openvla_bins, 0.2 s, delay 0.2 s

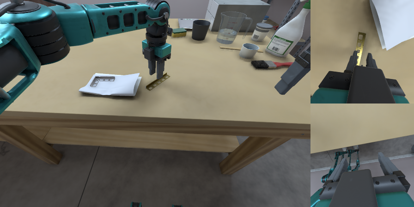R 355 -37 311, 0 67 75, 100 4 -4, 94. L 4 -123 533, 0 67 74, -73 -51 46, 30. Camera 358, 0 -67 -75

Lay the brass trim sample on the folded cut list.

128 128 128 128 128 128 255 129 129 130 128 128 128 81
